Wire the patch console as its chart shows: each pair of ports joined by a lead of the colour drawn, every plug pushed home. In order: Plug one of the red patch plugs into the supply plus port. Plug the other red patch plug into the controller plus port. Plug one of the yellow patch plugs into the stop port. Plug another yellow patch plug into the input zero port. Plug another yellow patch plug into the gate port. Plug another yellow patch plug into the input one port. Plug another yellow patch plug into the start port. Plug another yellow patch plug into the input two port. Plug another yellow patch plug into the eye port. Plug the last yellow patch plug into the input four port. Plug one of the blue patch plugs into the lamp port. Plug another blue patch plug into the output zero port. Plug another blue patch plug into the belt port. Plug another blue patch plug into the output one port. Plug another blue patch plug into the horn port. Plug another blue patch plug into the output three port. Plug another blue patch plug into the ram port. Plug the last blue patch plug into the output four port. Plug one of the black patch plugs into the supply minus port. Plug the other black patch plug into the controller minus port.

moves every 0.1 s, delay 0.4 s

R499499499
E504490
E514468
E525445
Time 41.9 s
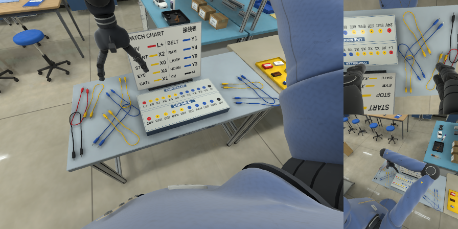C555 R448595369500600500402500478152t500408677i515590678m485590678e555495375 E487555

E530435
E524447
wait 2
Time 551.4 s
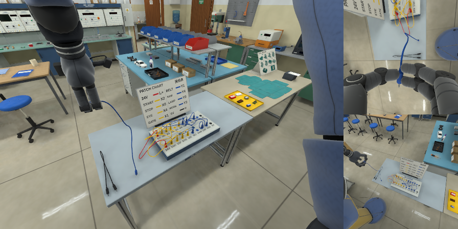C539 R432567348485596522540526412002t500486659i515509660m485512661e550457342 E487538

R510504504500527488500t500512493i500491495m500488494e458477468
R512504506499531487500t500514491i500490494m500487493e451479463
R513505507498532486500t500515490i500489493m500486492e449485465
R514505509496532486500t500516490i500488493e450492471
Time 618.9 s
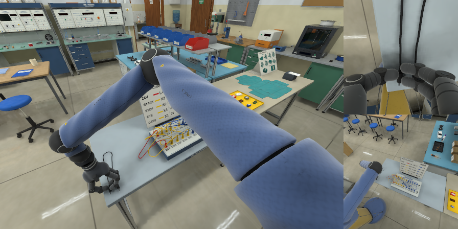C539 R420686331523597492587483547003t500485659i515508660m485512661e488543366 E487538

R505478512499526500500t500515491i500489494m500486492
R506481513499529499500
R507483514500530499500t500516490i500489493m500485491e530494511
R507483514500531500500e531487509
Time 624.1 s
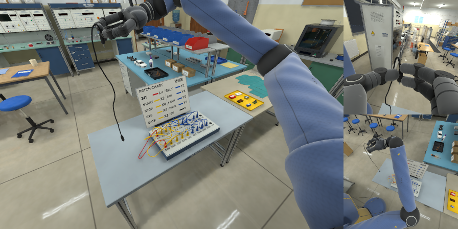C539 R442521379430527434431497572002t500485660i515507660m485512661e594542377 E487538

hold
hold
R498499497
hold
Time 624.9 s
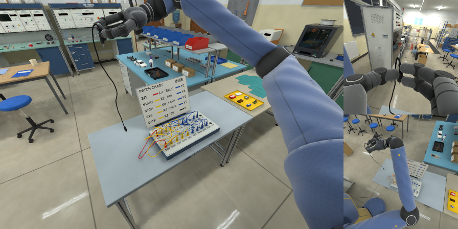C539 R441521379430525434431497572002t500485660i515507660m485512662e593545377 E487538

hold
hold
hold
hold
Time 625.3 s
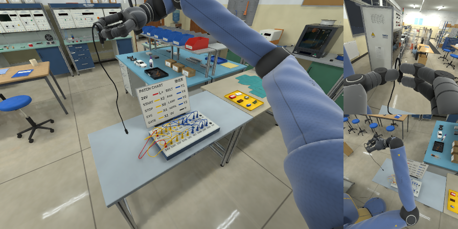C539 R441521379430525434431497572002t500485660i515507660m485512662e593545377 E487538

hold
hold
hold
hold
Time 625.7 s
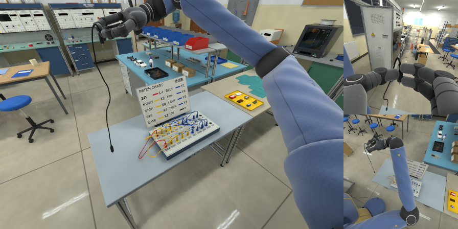C539 R441521379430525434431497572002t500485660i515507660m485512662e593545377 E487538

hold
hold
hold
hold
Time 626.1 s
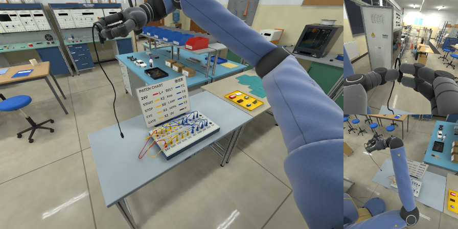C539 R441521379430525434431497572002t500485660i515507660m485512662e593545377 E487538

hold
hold
hold
hold
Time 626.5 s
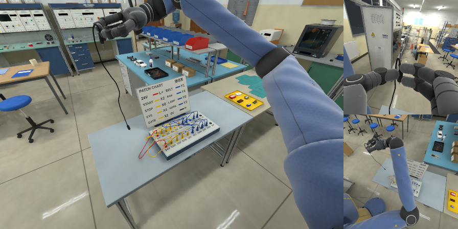C539 R441521379430525434431497572002t500485660i515507660m485512662e593545377 E487538

hold
hold
hold
hold
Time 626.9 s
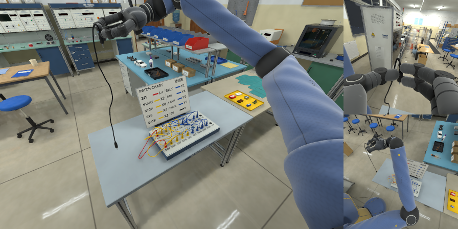C539 R441521379430525434431497572002t500485660i515507660m485512662e593545377 E487538

hold
hold
hold
hold
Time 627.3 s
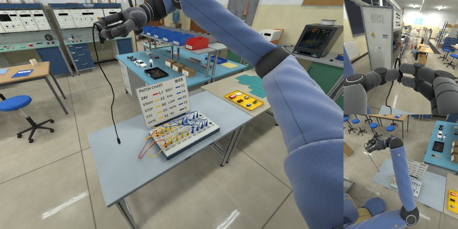C539 R441521379430525434431497572002t500485660i515507660m485512662e593545377 E487538

hold
hold
hold
hold
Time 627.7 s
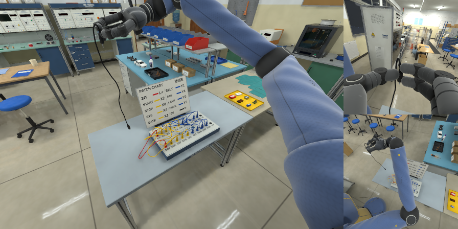C539 R441521379430525434431497572002t500485660i515507660m485512662e593545377 E487538

hold
hold
hold
hold
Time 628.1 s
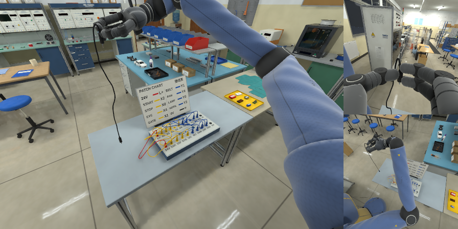C539 R441521379430525434431497572002t500485660i515507660m485512662e593545377 E487538

hold
hold
hold
hold
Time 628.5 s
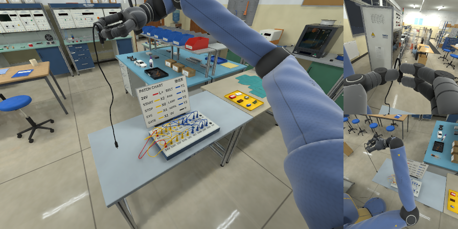C539 R441521379430525434431497572002t500485660i515507660m485512662e593545377 E487538

hold
hold
hold
hold
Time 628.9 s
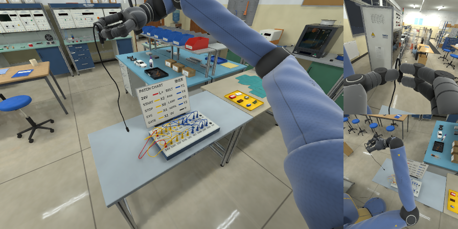C539 R441521379430525434431497572002t500485660i515507660m485512662e593545377 E487538

hold
hold
hold
hold
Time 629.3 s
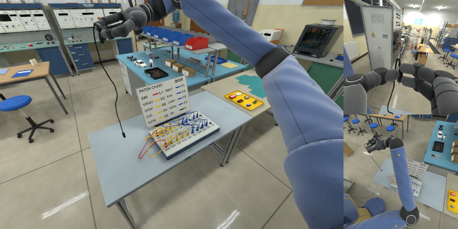C539 R441521379430525434431497572002t500485660i515507660m485512662e593545377 E487538

hold
hold
hold
R505499503500502500500
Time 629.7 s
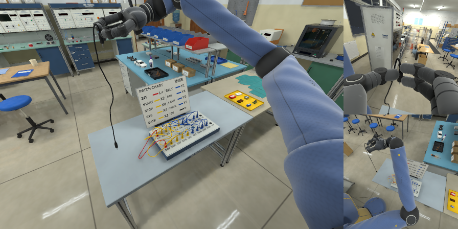C539 R441521379430525434431497572002t500485660i515507660m485512662e593545377 E487538

R512499509500505500500
R522500517500508500500
R531500525500512501500
R539500532500515501500e544512483
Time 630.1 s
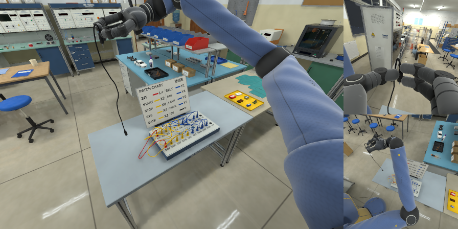C539 R441521379429525434431497573002t500485660i515507660m485512662e593545377 E487538

R543501537499517501500e547512479
R544500539499518501500
R543500538500519501500
R543500538500519501500
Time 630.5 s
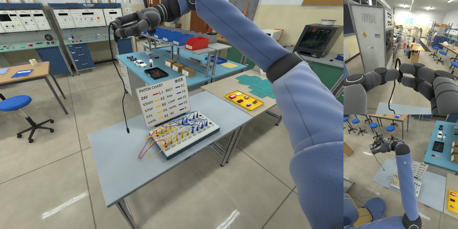C539 R453521389420525445443497582002t500485660i515507660m485512662e604549374 E487538

R545501537500518501500i500492495e540510476
R545502538500518501500t500513492m500487493e537508475
R545501539500519502500e535509475
R543501539500519502500e531509477
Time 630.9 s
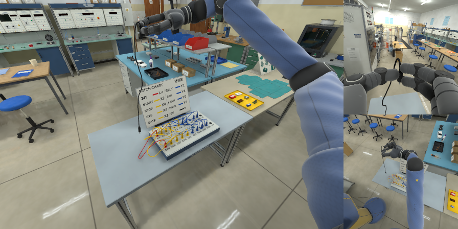C539 R470522405409523466464497593002t500485660i515507660m485512662e623554365 E487538

R542501538500518501500t500514491i500491494m500486492e527506479
R543500539500518501500t500516490i500490493m500485491e525504480
R544498540500517501500i500489493m500484491
R545498539501515501500
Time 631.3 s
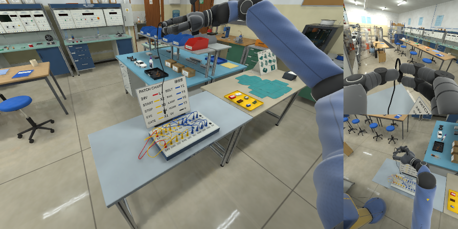C539 R492524426402520495495497600002t500485660i515507660m485512662e639559354 E487538

R545499539501513501500
R545500538500511501500e511499491
R545500539500509501500e507497494
R544499539501507500500e502494499
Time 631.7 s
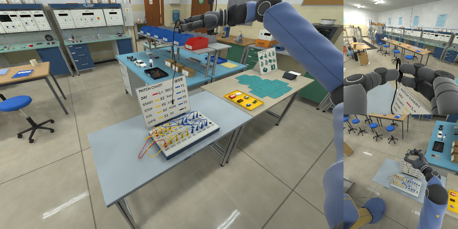C539 R512523445404519520520498598002t500485660i515507660m485512662e649559346 E487538

R544500540500507500500
R544500539500507500500
R544502539501507500500
R544501540501508500500e493493506
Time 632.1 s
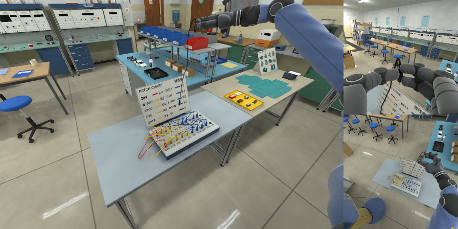C539 R533524463408517534534498594002t500485660i515507660m485512662e653558342 E487538

R543501541500508500500e490490510
R542498541500507500500e487486514
R542498542501507500500e483484516
R542499541501508500500e478483517
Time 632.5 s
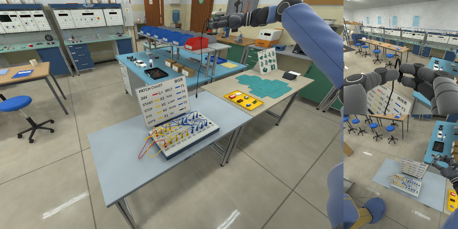C539 R553525482411517543543497590002t500485660i515507660m485512662e652556343 E487538

R542500539500508500500e476481519
R536509533500506500500e476485519
R528520527501505500500
R517535520501504500500
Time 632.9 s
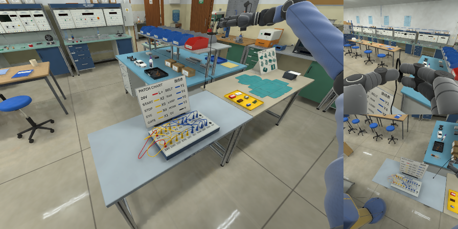C539 R573526501416516551552498586002t500485660i515507660m485512662e646549348 E487538

R506547513500503500500
R502557508t500515491i500490494m500485492
R499559504t500512492i500492495m500487493
R498560501e499533500
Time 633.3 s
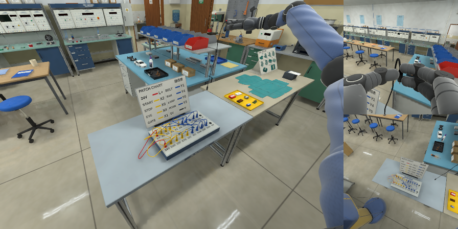C539 R589533516420515557558498582002t500485660i515507660m485512662e638543354 E487538

R496560498
R494557490t500513492
R492554482t500512492
R492548473t500513492e523534477
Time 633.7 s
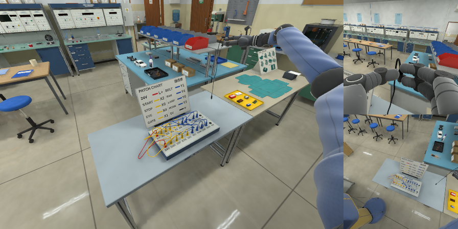C539 R590555520421515559559498581002t500485660i515507660m485512662e637556355 E487538

R491543468m500486493
R491541465t500515491i500490494m500485492
R489542465t500516489i500489493m500484491
R489541463
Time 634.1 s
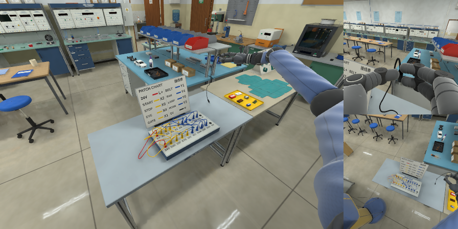C539 R588581516421516559560498580002t500485660i515507660m485512662e643572350 E487538

R489539460
R490536456t500516490e521516467
R489534451t500516489e522511466
R488532449e522506464
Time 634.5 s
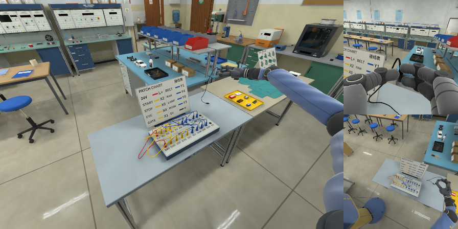C539 R584603501421516560560498580002t500485660i515507660m485512662e655585336 E487538

R487531449
R487530448
R488529448
R490531450
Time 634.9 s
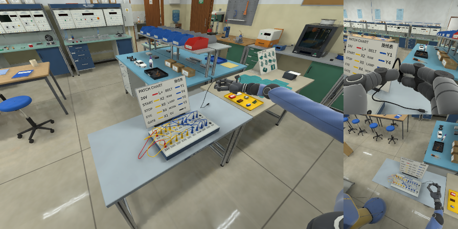C539 R579620481421516560560498580002t500485660i515507660m485512662e665592320 E487538

R491536455
R492540465
R492542476t500515490e499512495
R493539486t500514491i500491494m500486492e495516501
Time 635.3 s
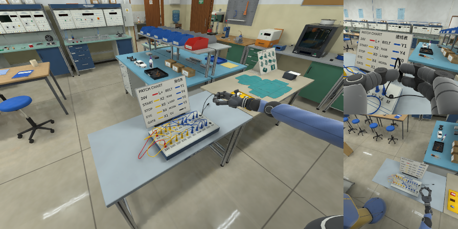C539 R574634459421516560560498580002t500485660i515507660m485512662e675591305 E487538

R497533494t500512492i500492495m500487493e493518503
R499525498
R499516499
R499508498
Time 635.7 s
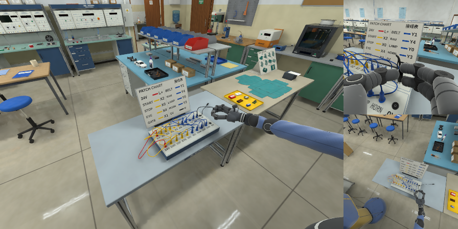C539 R571649447421516559560498580002t500485660i515507660m485512662e678592298 E487538

R500501499500500499500
hold
R499498499
hold
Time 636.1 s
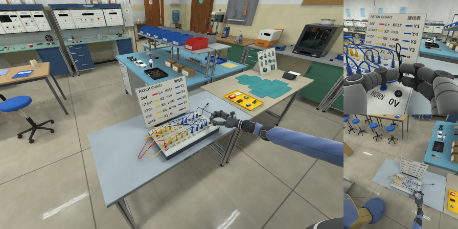C539 R571662445421515559559498580002t500485660i515507660m485512662e675599299 E487538

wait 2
R500497500
R501496500
hold
R499498499
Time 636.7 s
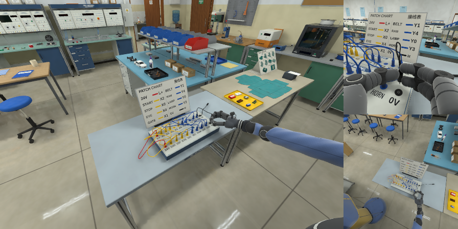C539 R571663445421516559559498580002t500485660i515507660m485512662e675599299 E487538

hold
hold
hold
R499498499496500497500
R498498499493500494500
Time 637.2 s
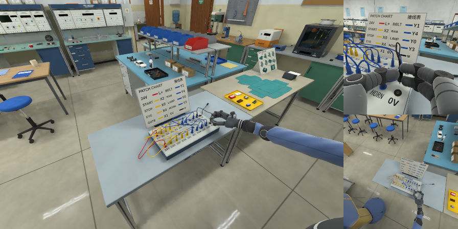C539 R571662445421516559559498580002t500485660i515507660m485512662e675599299 E487538

R498497499491500492500t500513492
R497498499491500492500t500515491i500491494m500485492
R499497499494500495500t500516490i500489493m500484491
Rt500517489
R499498499500500499500t500515490i500490493
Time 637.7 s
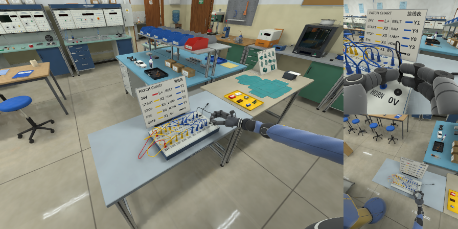C539 R571662446421520558559499580002t500485660i515507660m485512662e676596300 E487538

R499498499t500512492i500492495m500487493
hold
R499500499499500499500
R499502499
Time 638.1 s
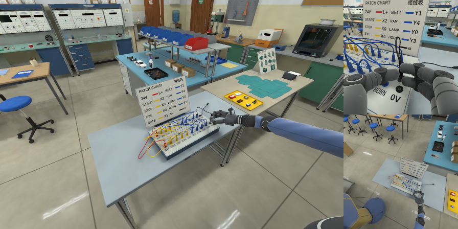C539 R571663445424533556560502580002t500486660i515507660m485512662e676593301 E487538

R499504499
R499504499
R499504499
R499504499
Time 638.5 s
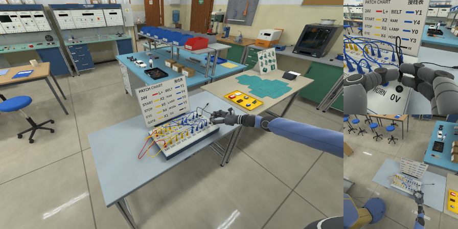C539 R571663445424533556560502580002t500485660i515507660m485512662e676593301 E487538

R499504499
R499503499
R499503499
R499502499
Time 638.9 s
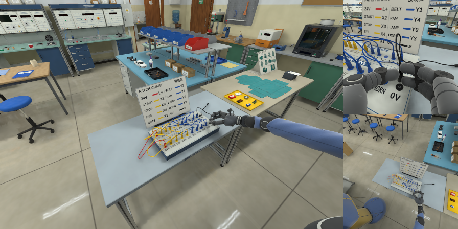C539 R570665446424534556560502580002t500485660i515507660m485512662e676594301 E487538

R499498499t500514491i500491494m500486492
Rt500515491i500490494m500485492
hold
hold
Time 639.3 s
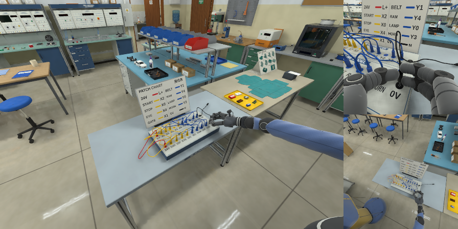C539 R570667446424534556560502580002t500485660i515507660m485512662e675595302 E487538

hold
hold
Rt500514491i500491494m500486492
R500499498499501500500t500513492i500492495m500487493
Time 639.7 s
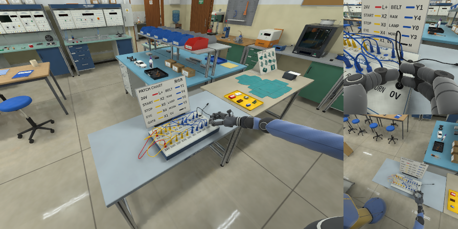C539 R570667446424534556560502580002t500486660i515507661m485512662e675595302 E487538

R501499497499501501500
R501500497m500486493
R500501498t500515491i500490494m500485492
R500502499t500516489i500489493m500484491
R499502499t500517489m500483491
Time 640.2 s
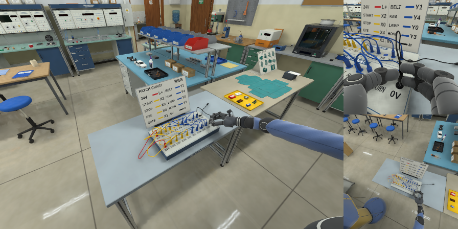C539 R570667446424534556560503580002t500486660i515507661m485512662e675595302 E487538

R498502499
R499502499
hold
hold
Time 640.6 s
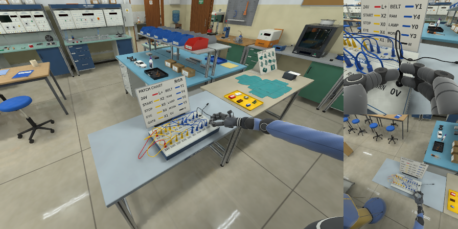C539 R571668445424534556560503580002t500486660i515507661m485512662e675595301 E487538

hold
R498501499
R497503499
R497505499
R497507499500500501500
R498509499
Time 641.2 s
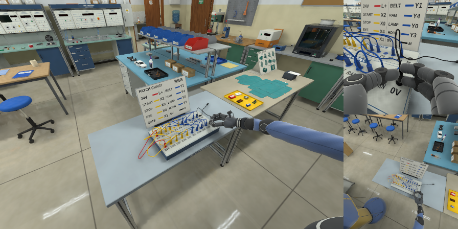C539 R571669445424534556560503580002t500486660i515507661m485512662e675596301 E487538

R498509499
R498509498
R497511498
R499499499500500500500
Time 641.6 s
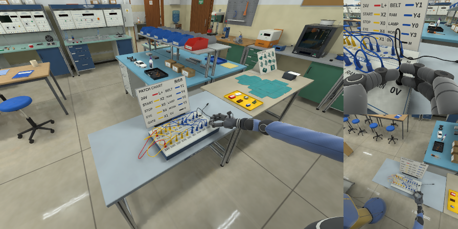C539 R571670446424534556560503580002t500486660i515507661m485513662e675597302 E487538

hold
hold
R498499499
hold
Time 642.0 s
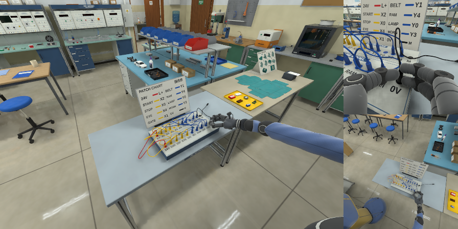C538 R571671446424532556560503580002t500486660i515507661m485513662e675598303 E487538

hold
R499498499
hold
hold
R499498499
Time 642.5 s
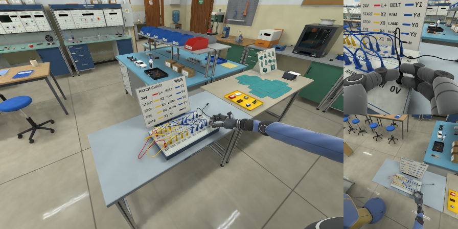C539 R571671445424533556560503580002t500486660i515507661m485512662e675597301 E487538

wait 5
Rt500515490i500491493m500485491
Rt500506495i500500497m500495495
Rt500495499i500510499m500505497
Rt500492499i500514500m500508498
Rt500491500i500513501m500509499
Rm500506500
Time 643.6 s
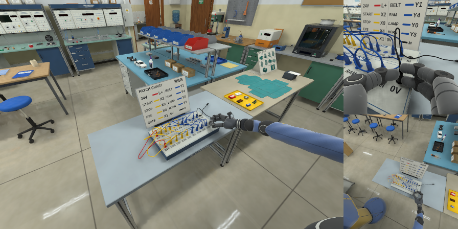C539 R571671445424533556560503580002t500486660i515507661m485512662e675597301 E487538

Rt500498499i500502500
hold
R500498498
R501497496
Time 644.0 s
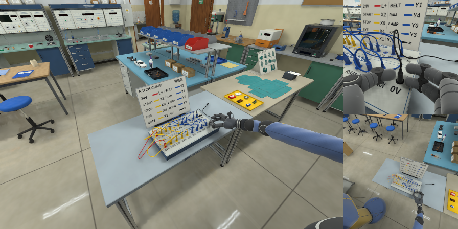C539 R571671445424533556560503580020t500478659i515520660m485520660e675597301 E487538

R504495493
R508492491
R513486488499500499500
R516480486499500498500
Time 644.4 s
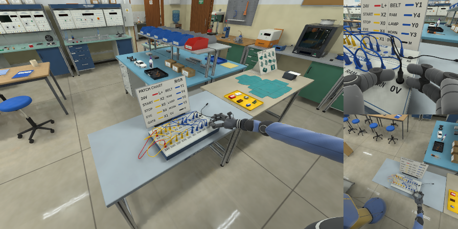C539 R571671445424533556560503580022t500477658i515521660m485521660e675597301 E487538

R518470485498500497500
R518459485497499496500
R519449485496499495500
R520443485495499494500
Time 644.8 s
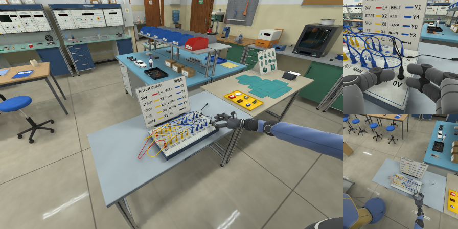C539 R575668441424534556561504579022t500477658i515521660m485521660e678592298 E487538

R519442486495499493500
R516448486495499494500
R513459489496499495500
R509472492497499496500
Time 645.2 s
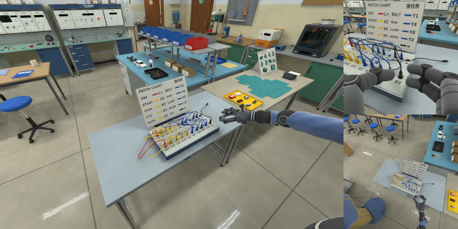C539 R584649434427542554561503579022t500477658i515521660m485521660e684575291 E487538

R504483495
hold
R499497499
hold
